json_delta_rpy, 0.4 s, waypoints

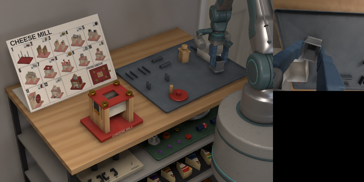R 482 -195 54, 0 0 -100, 21 98 0, 41. Base. Camera -759 1073 1165, 67 -46 -59, -56 -83 1

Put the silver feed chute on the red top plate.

{"arm": {"position": {"x": -5.5, "y": 33.2, "z": 59.0}, "rotation": {"roll": 0.1, "pitch": 0.1, "yaw": 10.3}, "grip": 0.35}, "base": {"forward": 0.0, "left": -0.2, "turn_left": 0.0}}
